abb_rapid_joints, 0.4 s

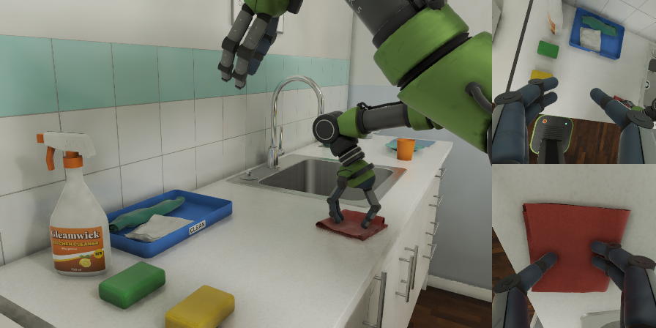R joints 7 29 47 -3 -115 -5, 551 -284 19, 2 0 -100, 100 -4 2, 47, tips 0 -32 145, 12 31 146, -12 32 147. L joints 1 18 121 47 -97 114, 602 132 380, 46 -12 -88, 14 -97 21, 44, tips 0 31 145, 12 -30 147, -12 -30 147. Torso joints 842. Base. Camera 282 627 381, 52 -82 -24, -84 -54 1
T_ROB_R: MoveAbsJ [7.0,29.1,46.8,-3.2,-114.5,-5.2], vmax, fine, tool0;
T_ROB_R: g_MoveTo 46.7;
T_ROB_R: Set_thumb [0.0,-32.4,145.3];
T_ROB_R: Set_index [11.5,31.1,146.3];
T_ROB_R: Set_middle [-11.5,31.7,146.6];
T_ROB_L: MoveAbsJ [1.0,18.1,120.8,46.9,-97.1,114.3], vmax, fine, tool0;
T_ROB_L: g_MoveTo 44.1;
T_ROB_L: Set_thumb [0.0,31.3,145.4];
T_ROB_L: Set_index [11.5,-29.7,146.8];
T_ROB_L: Set_middle [-11.5,-30.3,146.5];
Set_torso [841.8];
Set_base [0.0,0.0,0.0];

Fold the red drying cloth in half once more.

T_ROB_R: MoveAbsJ [6.1,24.2,55.5,-8.5,-114.8,-14.4], vmax, fine, tool0;
T_ROB_R: g_MoveTo 49.8;
T_ROB_R: Set_thumb [0.0,-34.7,145.6];
T_ROB_R: Set_index [11.5,31.1,146.1];
T_ROB_R: Set_middle [-11.5,32.9,146.9];
T_ROB_L: MoveAbsJ [1.0,18.2,120.8,46.9,-97.2,114.4], vmax, fine, tool0;
T_ROB_L: g_MoveTo 44.6;
T_ROB_L: Set_thumb [0.0,31.3,145.3];
T_ROB_L: Set_index [11.5,-29.8,146.7];
T_ROB_L: Set_middle [-11.5,-30.0,146.5];
Set_base [0.0,0.2,0.0];
